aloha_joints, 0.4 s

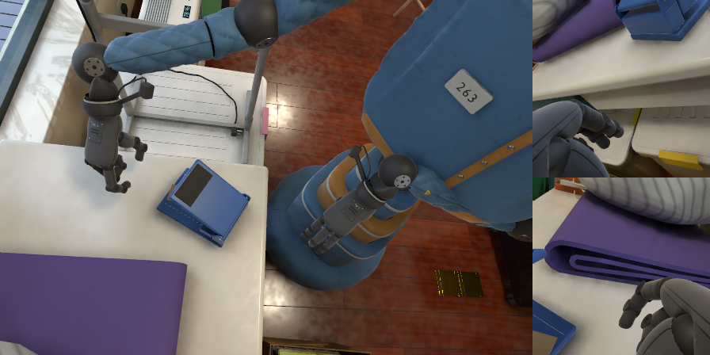R joints 41 28 2 44 60 -76 -46, 567 -396 63, -18 32 -93, 90 43 -3, 31, tips 17 14 108, 27 79 110, 6 44 75, -13 40 66. L joints -1 1 -58 102 -35 -79 58, 296 -42 -2, 0 0 -100, -100 0 0, 96, tips 17 13 122, 29 -106 123, 6 -107 125, -18 -107 121. Torso joints 406. Camera 623 -81 710, -38 -18 -91, -72 67 17
[-0.021, 0.013, -1.019, 1.779, -0.612, -1.375, 1.021, 1.00, 0.017, 0.013, 0.122, 0.029, -0.106, 0.123, 0.006, -0.107, 0.125, -0.018, -0.107, 0.121, 0.716, 0.483, 0.037, 0.772, 1.053, -1.327, -0.797, 0.32, 0.017, 0.014, 0.108, 0.027, 0.079, 0.110, 0.006, 0.044, 0.075, -0.013, 0.040, 0.066, 0.406]

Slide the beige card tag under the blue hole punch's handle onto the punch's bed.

[-0.021, 0.013, -1.019, 1.780, -0.612, -1.375, 1.021, 1.00, 0.017, 0.013, 0.122, 0.029, -0.106, 0.123, 0.006, -0.107, 0.125, -0.018, -0.107, 0.121, 0.773, 0.496, 0.030, 0.699, 1.049, -1.333, -0.829, 0.32, 0.017, 0.014, 0.108, 0.027, 0.079, 0.109, 0.006, 0.044, 0.074, -0.013, 0.040, 0.066, 0.406]
